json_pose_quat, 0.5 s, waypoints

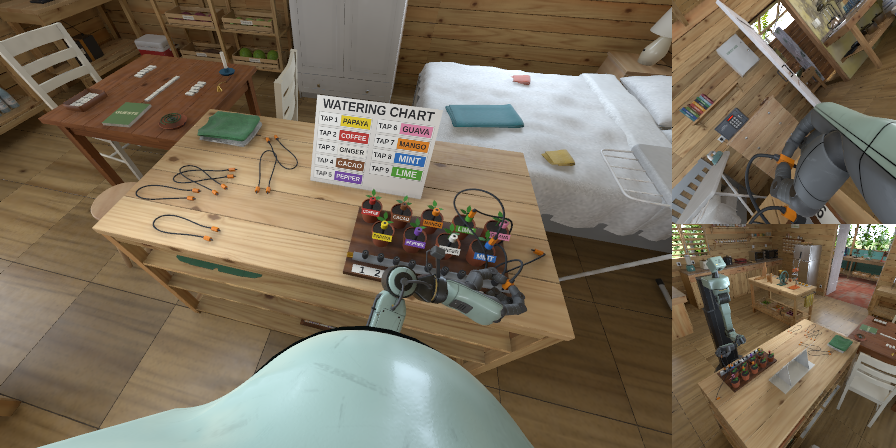R 463 -306 968, 67 -73 -15, -74 -67 0, 1, tips 23 41 128, 24 69 130, 8 54 75, -13 52 67. Base. Camera 102 18 1548, 59 15 -79, 25 -97 0
{"arm": {"position": [0.463, -0.306, 0.968], "rotation": [0.263, 0.693, -0.306, 0.598], "gripper": 0.001, "thumb": [0.023, 0.041, 0.128], "index": [0.024, 0.069, 0.130], "middle": [0.008, 0.054, 0.075], "ring": [-0.013, 0.052, 0.067]}, "base": [0.000, 0.000, 0.000]}

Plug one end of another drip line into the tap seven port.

{"arm": {"position": [0.509, -0.258, 0.936], "rotation": [0.193, 0.709, -0.216, 0.643], "gripper": 0.000, "thumb": [0.024, 0.049, 0.125], "index": [0.026, 0.061, 0.126]}}
